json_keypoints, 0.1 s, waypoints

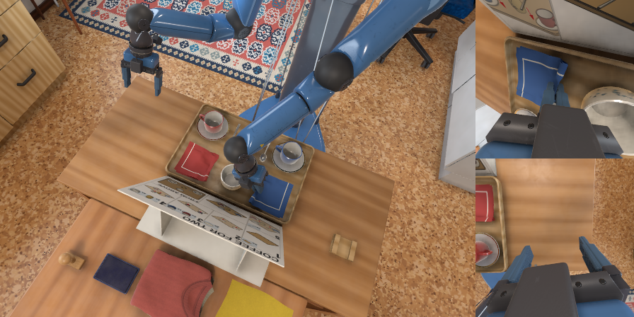R 431 -480 136, 34 0 -94, 17 -98 6, 94. L 555 3 27, 0 41 -91, -1 -91 -41, 7. Base. Camera 891 6 926, -41 -11 -91, -40 91 7
{"right": {"points": [390.3, -479.3, 249.4, 421.4, -423.6, 132.8, 440.2, -535.8, 140.0]}, "left": {"points": [555.4, -46.0, 136.5, 555.0, -9.7, 21.3, 555.1, 15.4, 32.4]}, "base": [0.0, 0.0, 0.000]}

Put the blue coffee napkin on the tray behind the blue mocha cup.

{"right": {"points": [389.9, -480.3, 249.3, 420.3, -424.2, 132.8, 440.7, -536.1, 139.9]}, "left": {"points": [554.4, -45.1, 137.5, 554.7, -12.9, 20.6, 554.8, 19.2, 34.7]}, "base": [0.1, 0.3, 0.001]}
